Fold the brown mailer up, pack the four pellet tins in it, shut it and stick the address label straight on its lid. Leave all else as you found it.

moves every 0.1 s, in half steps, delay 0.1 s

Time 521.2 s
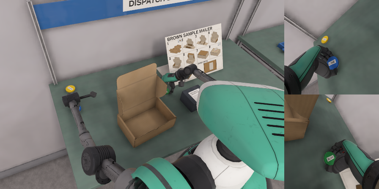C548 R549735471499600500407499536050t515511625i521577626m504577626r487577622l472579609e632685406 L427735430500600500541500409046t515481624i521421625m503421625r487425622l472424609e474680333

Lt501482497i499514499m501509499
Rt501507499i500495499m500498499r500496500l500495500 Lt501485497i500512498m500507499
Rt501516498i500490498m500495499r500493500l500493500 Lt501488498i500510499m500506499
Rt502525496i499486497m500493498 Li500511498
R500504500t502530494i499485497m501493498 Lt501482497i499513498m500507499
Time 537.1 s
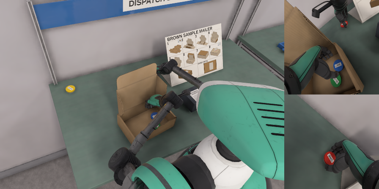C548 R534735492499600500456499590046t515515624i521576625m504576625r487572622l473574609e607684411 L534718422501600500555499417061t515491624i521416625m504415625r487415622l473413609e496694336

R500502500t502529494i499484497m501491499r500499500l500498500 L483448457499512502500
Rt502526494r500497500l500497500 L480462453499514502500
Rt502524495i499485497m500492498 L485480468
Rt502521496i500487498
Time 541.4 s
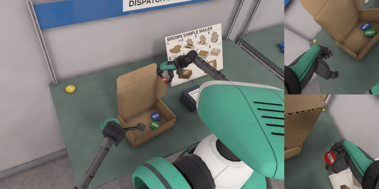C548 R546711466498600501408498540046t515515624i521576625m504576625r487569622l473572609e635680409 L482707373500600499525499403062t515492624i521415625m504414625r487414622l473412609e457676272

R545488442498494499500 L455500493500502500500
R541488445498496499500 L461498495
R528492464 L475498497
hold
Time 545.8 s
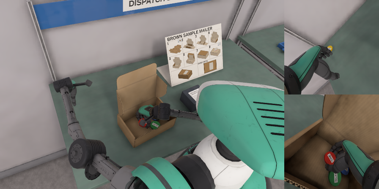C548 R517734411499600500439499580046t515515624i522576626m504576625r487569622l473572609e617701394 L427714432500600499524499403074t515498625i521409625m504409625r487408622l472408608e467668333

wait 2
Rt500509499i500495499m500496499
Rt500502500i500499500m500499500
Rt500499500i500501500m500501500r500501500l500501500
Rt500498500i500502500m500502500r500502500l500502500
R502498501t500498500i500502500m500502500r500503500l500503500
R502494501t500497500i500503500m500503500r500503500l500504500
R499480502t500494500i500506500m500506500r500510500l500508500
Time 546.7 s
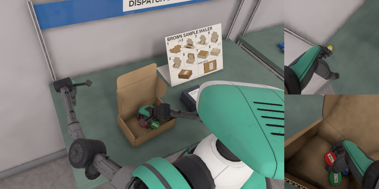C548 R517734411499600500440499580051t515512624i522579626m503578625r487571622l473574609e617701394 L427714432500600499524499403074t515498625i521409625m504409625r487408622l472408608e467668333

R500464500t500496500r500512500l501510500
R500454500t500498500m501504500r500512500
R500452500i499501500
R500450500t500501500l499503500
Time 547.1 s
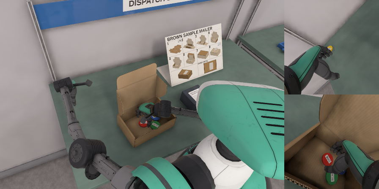C548 R517727412499600500439499580060t515508624i522584626m504584625r487583622l473584609e615700396 L427714432500600499524499403074t515498625i521409625m504409625r487408622l472408608e467668333

R503450499
R512452496502496501500l499502500
R525452493502494501500
R532452491501492503500
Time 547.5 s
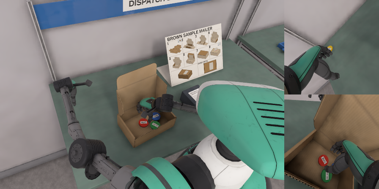C548 R519717411498600501438498579060t515509624i521584626m504584625r487585622l472586609e615699398 L427714432500600499524499403074t515498625i521409625m504409625r487408622l472408608e467668333

R536452491501492503500t500502500i500499500m500499500r500498500l500499500e528484516
R545454496504492501500t500505500i500498500
R553458502504492501500t500502500m500498500l500497500
R559460504503490503500t500504500r500498500
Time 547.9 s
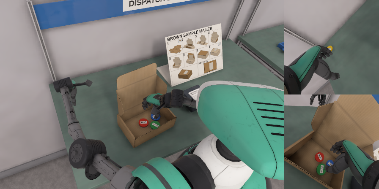C548 R527707410496600503434495575056t515512624i521583626m504583625r487584622l472586609e624695400 L427714432500600499524499403074t515498625i521409625m504409625r487408622l472408608e467669333

R560460507503490503500t501510500i500495500m500497500r500496500l500497500
R562460507503490503500t500501500i501500500m499500500
R558460510501490503500t500507500i500496500m500497500r500496500l500497500
R545464516500492500500t500498500
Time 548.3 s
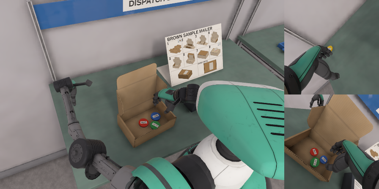C548 R539699411493600505429492570048t515517624i521580626m504582625r487580622l472582609e638689401 L427714432500600499524499403074t515498625i521409625m504409625r487408622l472408608e467668333

R521480513t500503500m500499500
R504494506t500497500m500498500
Rt500498500m500498500
hold
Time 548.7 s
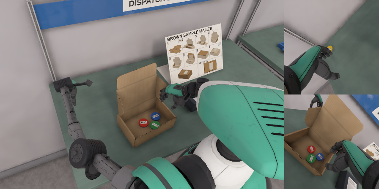C548 R543695413493600505427492568046t515518624i521578626m504579625r487578622l472580609e641687401 L427714432500600499524499403074t515498625i521409625m504409625r487408622l472408608e467669333

hold
hold
L499498497
R498500499 L495500496 B500500498
R494500498 L494500493500498500500 B500500497
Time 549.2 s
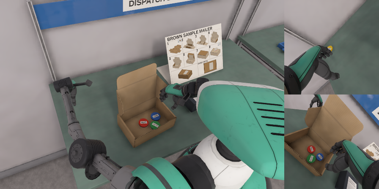C548 R543695413493600505427492568046t515516624i521578626m504578625r487578622l472580609e641687401 L427714432500600499524499403074t515498625i521409625m504409625r487408622l472408608e466669332

R494500498502498501500 L495500491 B500500496
R493500497 L492498488500498500500 B500500495
R493500497500496500500 L491500486500498500500 B500500493
R489498496 L488500482500496500500 B500500492
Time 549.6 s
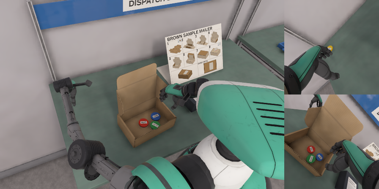C548 R543695413493600506427491568046t515516624i521578626m504578625r487578622l472580609e641688400 L427714432500600499524499403074t515498625i521409625m504409625r487408622l472408608e466670332

R489498496500496500500 L486500481500496500500 B501500491
R487498495500496500500 L485500479500496500500 B501500490
R484500496500496500500 L481500477500496500500 B500500488
R483500495500494500500 L480500475500494500500 B500500487
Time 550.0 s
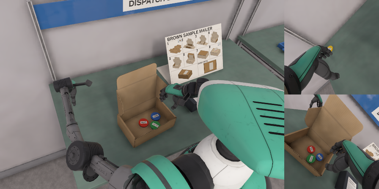C548 R543695413493600505427492568046t515516624i521578626m504578625r487578622l472580609e640689399 L427714432500600499524499403074t515498625i521409625m504409625r487408622l472408608e464671331

R483500493500494500500 L480498470500494500500 B500500486
R481498493500494500500 L478498470500494500500e481502471 B501500486
R480500492500494500500 L477500467500494500500 B500500484
R477500493500494500500 L475500466500494500500 B501500483
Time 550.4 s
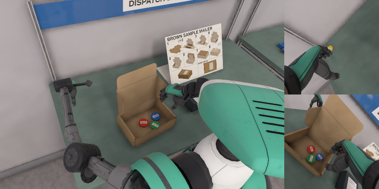C548 R543695413494600505427492568046t515516624i521578626m504578625r487578622l472580609e639690397 L427714432500600500525500403074t515498625i521409625m504409625r487408622l472408608e461672330

R477500493500494500500 L474500464500494500500 B500500482
R477498493500492500500 L471498460501492498500 B501500482
R475498492499492502500 L471500458499492497500 B500500481
R474500490499492502500 L470498458498492499500 B501500480
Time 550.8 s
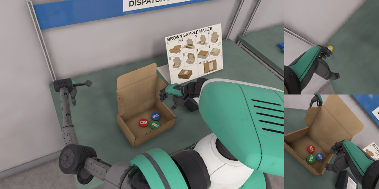C548 R543695413494600505427492568046t515516624i521578626m504578625r487578622l472580609e639691395 L427714432500600500525500403074t515498625i521409625m504409625r487408622l472408608e458674329

R471500491500492500500 L468502457500492500500 B500500479
R471498491502492501500 L466500456500492500500 B501500478
R470500490500490500500 L465500454500492500500 B501500477
R470500490500490500500 L465498452500490500500 B501500476
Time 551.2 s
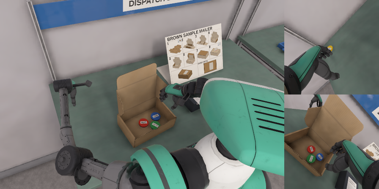C548 R543695413493600506427491568046t515516624i521578626m504578625r487578622l472580609e638692392 L427714432500600500524500403074t515498625i521409625m504409625r487408622l472408608e455675328

R470500490500490500500 L464500451500490500500 B500500476
R470498488500492500500 L464500451498490499500 B500500476
R468498487499490502500 L463500448498490499500 B501500476
R468498489499490502500 L463498448500490500500 B501500475
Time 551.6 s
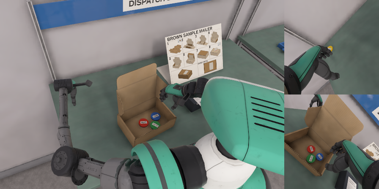C548 R543695413494600505427492568046t515516624i521578626m504578625r487578622l472580609e638692389 L427714432500600499524499403074t515498625i521409625m504409625r487408622l472408608e452675327

R468500489500490500500 L463500448500490500500 B501500474
R466500488500490500500 L461500448500490500500 B500500474
R466500488502490501500 L461500446500490500500 B501500474
R467500487502490501500 L460500445500490500500 B501500474
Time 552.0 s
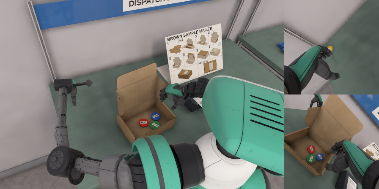C548 R543695413493600505427492568046t515516624i521578626m504578625r487578622l472580609e637693386 L427714432500600500524500403074t515498625i521409625m504409625r487408622l472408608e449673326

R466498488500490500500 L460500445498490499500 B501500474
R465498490500490500500 L459500447498490499500e481474451 B500500474
R466500488500488500500 L461498446500490500500 B501500473
R468500487499490502500 L460498445500490500500 B501500473
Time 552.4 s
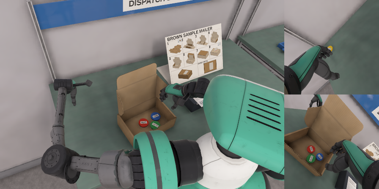C548 R543695413494600505428492568046t515516624i521578626m504578625r487578622l472580609e637692383 L427714432500600500524500403074t515498625i521409625m504409625r487408622l472408608e445669325

R467500487499490502500 L461500446498490499500 B501500474
R467498491500490500500 L461500448498490499500 B500500474
R468498489500490500500 L461500448500490500500 B500500474
R468500489500490500500 L461500448500490500500 B501500475
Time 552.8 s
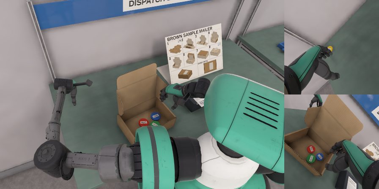C548 R544695413494600505428492569046t515516624i521578626m504578625r487578622l472580609e637692380 L427714432500600499524499403074t515498625i521409625m504409625r487408622l472408608e442661325

R467498487502490501500 L461500446500490500500 B501500475
R468498489502490501500 L464498451500490500500 B501500475
R470500490500490500500 L465500452498490499500 B500500476
R471500491500490500500 L467498452498490499500 B501500477
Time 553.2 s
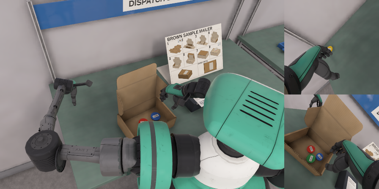C548 R544695413494600506428491568046t515516624i521578626m504578625r487578622l472580609e636692377 L427714433500600500524500403074t515498625i521409625m504409625r487408622l472408608e439645327

R471500491499492502500 L468500455500492500500 B500500477
R471500491499492502500 L467498454500492500500e510414497 B501500477
R471500491500492500500 L466498456500492500500 B500500478
R473498491500492500500 L466498456500492500500 B501500479
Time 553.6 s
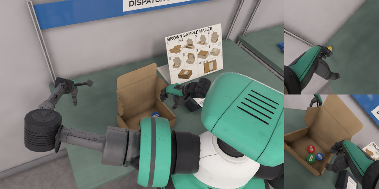C548 R544695413493600505428491569046t515516624i521578626m504578625r487578622l472580609e636692374 L428714433500600500523500403074t515498625i521409625m504409625r487408622l472408608e442627335

R473498491500492500500 L471498460499492497500 B500500480
R474498490500492500500 L471498460498492499500 B501500481
R477500493500492500500 L472500463500492500500 B500500482
R479500494500492500500 L474500464500492500500 B501500483
